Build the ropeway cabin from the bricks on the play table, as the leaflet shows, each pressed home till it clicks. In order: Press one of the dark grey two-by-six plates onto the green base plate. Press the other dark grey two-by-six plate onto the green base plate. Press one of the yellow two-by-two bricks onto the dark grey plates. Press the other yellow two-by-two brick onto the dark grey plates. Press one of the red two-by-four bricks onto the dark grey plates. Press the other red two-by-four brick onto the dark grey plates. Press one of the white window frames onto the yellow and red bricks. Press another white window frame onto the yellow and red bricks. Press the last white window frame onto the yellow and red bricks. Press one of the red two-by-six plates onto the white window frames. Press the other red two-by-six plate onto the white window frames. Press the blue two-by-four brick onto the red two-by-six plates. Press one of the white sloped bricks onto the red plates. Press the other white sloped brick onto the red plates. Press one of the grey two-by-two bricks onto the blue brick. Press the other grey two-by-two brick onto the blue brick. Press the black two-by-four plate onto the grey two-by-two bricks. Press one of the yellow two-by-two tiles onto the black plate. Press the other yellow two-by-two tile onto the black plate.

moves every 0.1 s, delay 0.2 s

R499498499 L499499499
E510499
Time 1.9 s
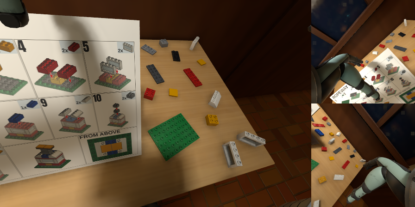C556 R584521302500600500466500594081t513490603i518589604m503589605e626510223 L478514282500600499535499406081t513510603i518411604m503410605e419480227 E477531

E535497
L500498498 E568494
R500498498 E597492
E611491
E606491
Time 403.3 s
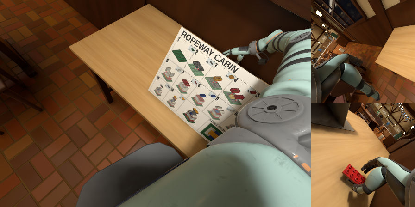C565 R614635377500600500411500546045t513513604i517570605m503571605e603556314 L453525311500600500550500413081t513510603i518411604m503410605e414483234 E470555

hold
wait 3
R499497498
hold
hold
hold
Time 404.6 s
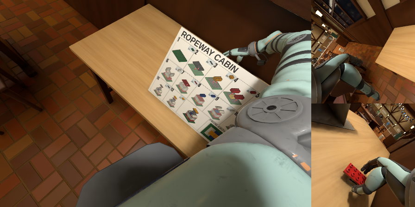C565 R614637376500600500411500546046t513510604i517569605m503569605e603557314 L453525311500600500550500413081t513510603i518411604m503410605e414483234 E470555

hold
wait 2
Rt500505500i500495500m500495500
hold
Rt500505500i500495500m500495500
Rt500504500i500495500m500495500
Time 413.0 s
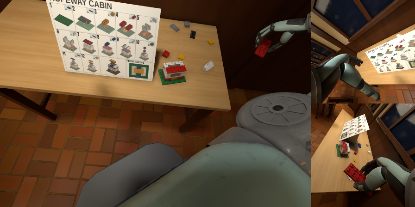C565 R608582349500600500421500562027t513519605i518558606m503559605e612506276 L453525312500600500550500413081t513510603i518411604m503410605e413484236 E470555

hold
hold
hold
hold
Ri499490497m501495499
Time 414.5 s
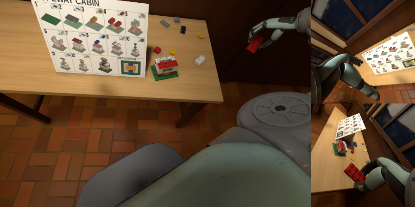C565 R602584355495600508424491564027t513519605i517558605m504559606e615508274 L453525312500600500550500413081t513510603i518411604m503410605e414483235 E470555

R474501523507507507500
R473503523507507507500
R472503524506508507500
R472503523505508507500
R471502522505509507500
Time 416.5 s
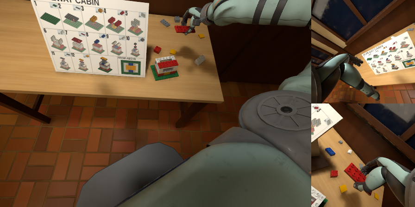C565 R542598382483598511473485595027t513519605i517558605m504558605e607530308 L454525311500600500550500413081t513510603i518411604m503410605e415483234 E470555

R479503482491500494500
R483503481491499493500t502514497i500491498
R485502481492499493500
R487500481492498493500
R489500482493498494500
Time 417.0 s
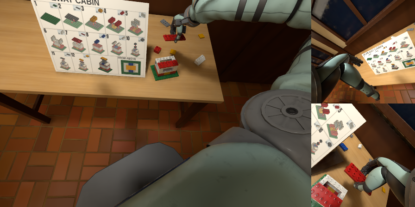C565 R531601372495600494473505596027t513519605i517558605m504558605e601534315 L454525311500600500550500413081t513510603i518411604m503410605e415483234 E470555

R491499484494498494500
R495499489
R497498495499499498500
hold
hold
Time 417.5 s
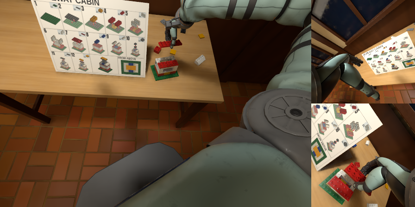C565 R527602365505599484471517594027t514519605i517558605m504558605e597535319 L454525311500600500550500413081t513510603i518411604m503410605e415483234 E470555

hold
hold
hold
R500499499
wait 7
R500499499
R500503499499501500500
R499509499498500500500
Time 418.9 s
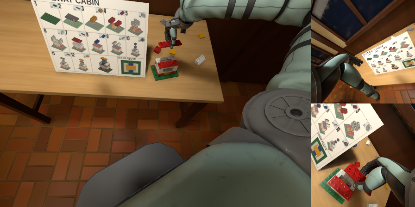C565 R527602365506598484471517594027t514519605i517558605m504558605e596535319 L454525311500600500550500413081t513510603i518411604m503410605e415483234 E470555

R498515500497500499500
R498520501496500499500
R498522501496499499500
R499521500496499498500t500514496
R499519500497500498500
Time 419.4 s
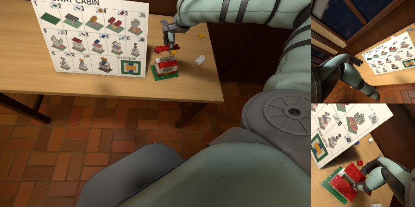C565 R526609365507597479471522593027t514519605i517558605m504558605e594538321 L454525311500600500550500413081t513510603i518411604m503410605e415483235 E470555

R499517500497500499500
R498513499
R499508499499500500500
R499503499
hold
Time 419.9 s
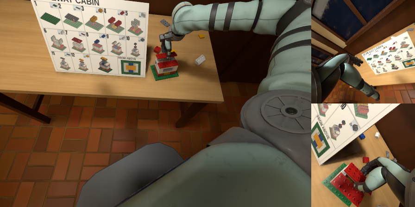C565 R526620366509596472471529591027t513519604i517558605m504558605e590544324 L454525311500600500550500413081t513510603i518411604m503410605e415483234 E470555

hold
hold
R501499499
R501501499501500499500
R501502499
R501501499501500500500
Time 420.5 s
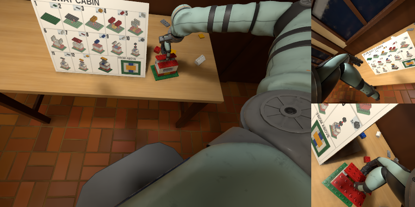C565 R526622366509596472471530591027t513519604i517558605m504558606e590545324 L454525311500600500550500413081t513510603i518411604m503410605e415483234 E470555

R501500499
hold
R500499499
hold
hold
hold
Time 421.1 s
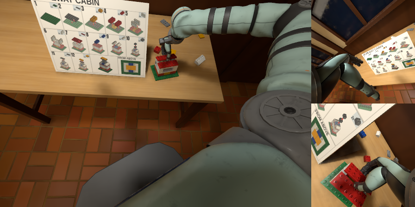C565 R526623366509596473471529591027t513519604i517558605m504558606e590546324 L454525311500600500550500413081t513510603i518411604m503410605e415483234 E470555

hold
R499499498
hold
R499499499
R499499499
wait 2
Rt501510498i500493498m500496498
Rt500503500i500498500m500499500
Rt500499500i500501500m500501500
Rt500499500i500502500
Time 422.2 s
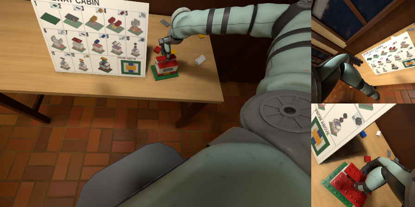C565 R526623366509596473471529591027t513519604i518558605m504558605e590546324 L454525311500600500550500413081t513510603i518411604m503410605e415483234 E470555

Rt500498500i500502500m500502500
Rt500498500i500502500m500503500
Rt500494500i500506500m500507500
Rt500488500i500510500m500510500
Rt500487500
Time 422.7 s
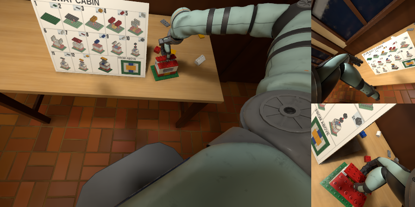C565 R526623366509596473471529591032t513517604i518561606m504562606e590546324 L454525311500600500550500413081t513510603i518411604m503410605e415483234 E470555

hold
Rt500499500
Rt500503500
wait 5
R499497499
R499495499
R500493499
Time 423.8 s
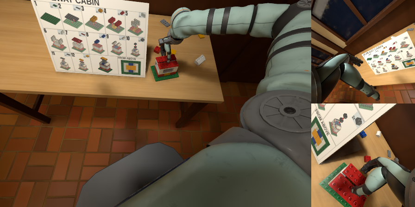C565 R526623366509596473471529591050t513508604i518570606m504571606e590546324 L454525311500600500550500413081t513510603i518411604m503410605e415483234 E470555

R500493499
hold
R500497498
hold
hold
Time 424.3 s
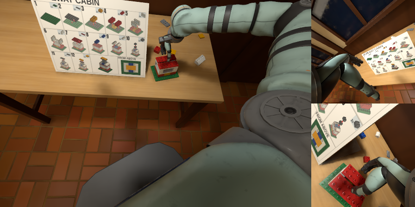C565 R526622366510596473471529591050t513508604i518570606m504571606e590545324 L454525311500600500550500413081t513510603i518411604m503410605e415483234 E470555

R501497496505501501500t500497500i500503500m500503500
R502496493510501503500t500492500i500509500m500509500
R503496491511501504500t500487500i500514500m500514500
R503496490510501504500t500487499i500511500m500513499
R503496491510500503500t500491499i500508499
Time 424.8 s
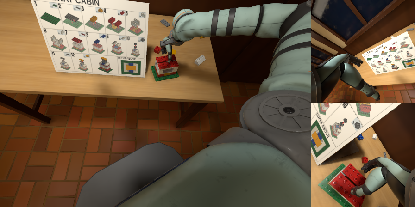C565 R527621365506598482472519594060t513503605i518576606m504576606e593544323 L454525311500600500550500413081t513510603i518411604m503410605e415483234 E470555

R502497492510500503500
R501500493508500503500m500501500
R501502495505500502500
R501503496504500501500
R501504497504500501500
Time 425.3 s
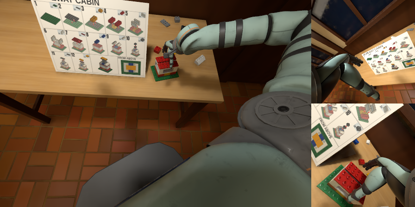C565 R528621362500600499471501596081t513492604i518586605m504587605e598544319 L454525311500600500550500413081t513510603i518411604m503410605e415483235 E470555

R500503497504500501500
R500502496503500501500
hold
hold
R500499499
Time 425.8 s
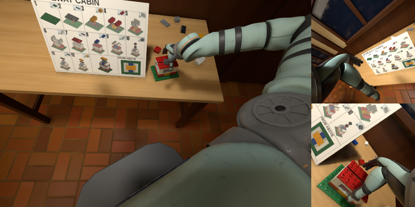C565 R528623361498600505472494596081t513492604i518587605m504587605e599546318 L454525311500600500550500413081t513510603i518411604m503410605e415483235 E470555

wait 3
R500500499
R500501499
R499501499
R499500499
hold
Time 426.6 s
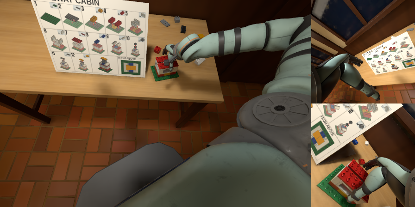C565 R528624361498600505472494596081t513492604i518587605m504587605e599547318 L454525311500600500550500413081t513510603i518411604m503410605e415483235 E470555

hold
Rt500506501i500496500m500497500
Rt500508501i500494500m500495500
Ri500494500m500495500
Rt500505500i500495500m500495500
Rt500504500i500494500m500495500
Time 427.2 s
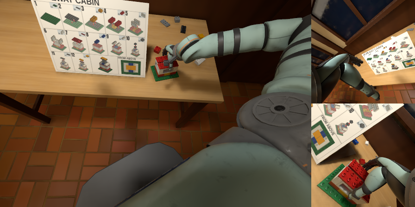C565 R528624361498600505472494596072t513497605i518582605m504583605e599547318 L454525311500600500550500413081t513510603i518411604m503410605e415483235 E470555

Rt500504500i500494500m500495500
Rt500499500i500494500m500495500
Ri500499500m500495500
Rm500495500
R500499498m500495500
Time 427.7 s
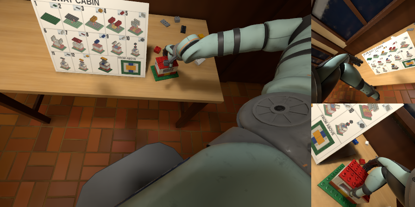C565 R528624361498600505472494596063t513500605i518575605m504576605e599547318 L454525311500600500550500413081t513510603i518411604m503410605e415483235 E470555

Rt500502500i500498500m499500500
Rt500504500i500496500m499500500
hold
Rt500504500m500498500
Rm501498500
hold
hold
Rt500504501
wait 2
Ri500497500
hold
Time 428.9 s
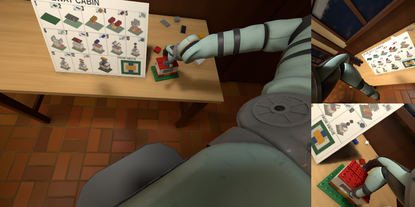C565 R528625361498600505472494596061t513500605i518573605m504573605e599547318 L454525311500600500550500413081t513510603i518411604m503410605e415483235 E470555

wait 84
Rt500502500i500498500m500499500
Rt500501500i500499500m500499500
R500498499499500500500t500499500i500501500m500501500
R500497499t500498500i500502500m500502500
R500493499499500500500t500498500i500503500m500503500
R499490499498500499500t500497500i500503500m500503500
R499489499498500499500t500496500i500508500m500508500
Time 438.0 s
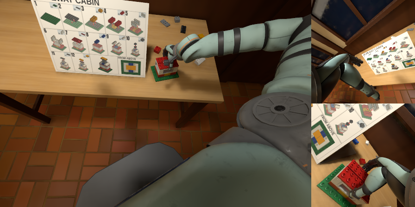C565 R528624361498600504472495596063t513498604i518574605m504574605e599547318 L454525311500600500550500413081t513510603i518411604m503410605e415483235 E470555

R500488500t500498500
R500492500499500500500t500501500m500505500
R500496499
Rt500501500
hold
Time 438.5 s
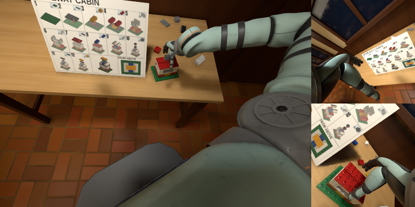C565 R528620361499600501472499596075t513495605i518582605m504582605e599544318 L454525311500600500550500413081t513510603i518411604m503410605e415483235 E470555

Rt500503500i500496500m500497500
R499498501t500505500i500494500m500495500
R498498502i500494500
R498497503499500499500t500504500i500494500m500495500
R498497503t500504500i500494500m500495500
R498497503t500504500i500494500m500495500
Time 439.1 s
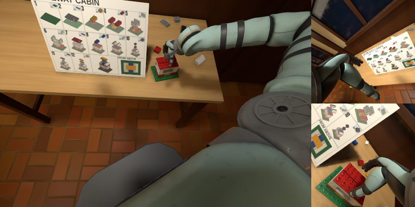C565 R528620362499600501472499596064t513501605i518577605m504578605e599544318 L454525311500600500550500413081t513510603i518411604m503410605e415483235 E470555

R498497503500500500500t500504500i500494500m500495500
Rt500504500i500494500m500495500
Rt500504500i500494500m500495500
R500499499t500504500i500495500m500495500
Rt500504500i500495500m500495500
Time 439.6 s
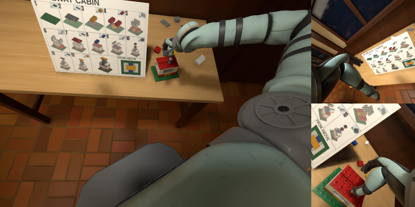C565 R527619364500600500472500596051t513506605i518568605m504571605e598544319 L454525311500600500550500413081t513510603i518411604m503410605e415483234 E470555

R500500499t500504500i500495500m500495500
Rt500504500i500496500m500495500
R499499499t500504500i500496500m500495500
Rt500504500i500496500m500495500
Rt500505500i500496500m500495500
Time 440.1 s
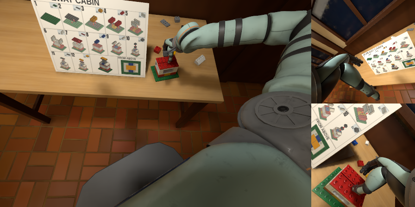C565 R527620364500600500472500596038t513512605i518560605m504563605e598544319 L454525311500600500550500413081t513510603i518411604m503410605e415483235 E470555

Rt500505500i500496500m500495500
Rt500505500i500496500m500495500
Rt500505500i500496500m500495500
Rt500505500i500496500m499495500
Rt500505500i500496500m499495500
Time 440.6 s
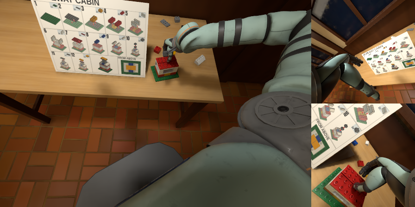C565 R527620364500600500472500596025t513518605i518555605m504556605e598545319 L454525311500600500550500413081t513510603i518411604m503410605e415483234 E470555

Rt500505500i500496500m500495500
Rt500505500i500495500m500495500
Rt500506500
Rt499506500i500498500
Rt499506500
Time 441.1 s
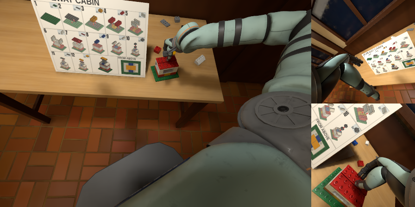C565 R527620364500600500472500596011t513525605i518548605m503549606e598545319 L454525311500600500550500413081t513510603i518411604m503410605e415483235 E470555

Rt500506498i500496499m500498499
R500499499t500502500i501500500m500500499
R500501499i500501500
R500502498
R500502498m500500501
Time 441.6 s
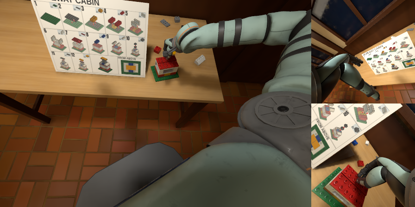C565 R527620364500600500472500596001t513532604i518546605m503546605e598545319 L454525311500600500550500413081t513510603i518411604m503410605e415483235 E470555

R500503498
R500504499i500501501
R500506499499500500500
R500507498i500502501m500501501
R500509498m500502501
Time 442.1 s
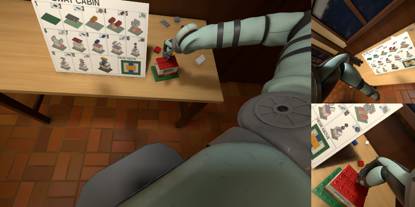C565 R527621365500600500472500596002t512531605i518546605m503546605e598545320 L454525311500600500550500413081t513510603i518411604m503410605e415483235 E470555

R500509498t501500499i500503501
R500509498
R501510498i501504501m500502501
R501511498m500503501
R501512498i501505502
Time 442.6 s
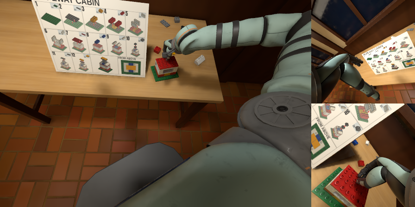C565 R526622365499600501472499596002t512531604i517545605m503546605e597546321 L454525312500600500550500413081t513510603i518411604m503410605e415483236 E470555

Rt501502500i500501501m500501501
R500500500500500500500t501507498i500497499m500499500
R500500499499500500500t502513495i499493497m500496498
Rt502514494i499491496
Rt501511496
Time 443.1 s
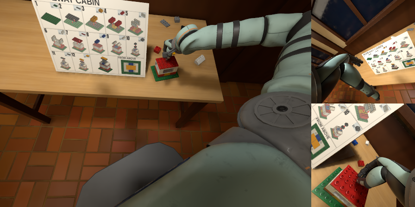C565 R527621365499600501472499596000t513534603i518544604m504545604e597546320 L454525312500600500550500413081t513510603i518411604m503410605e415483235 E470555

R501499497500500499500i500494498 L500498496
hold
R500499498t501494502i501503501m500504502
R500497497
R500494498i500503501
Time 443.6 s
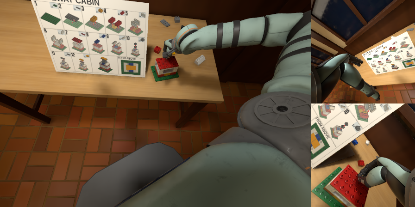C565 R527621364500600500472500596000t512538602i518544604m503543603e597546320 L454525311500600500550500413081t513510603i518411604m503410605e415483235 E470555

R499488499i500502501
R499485498
R499489498
hold
hold
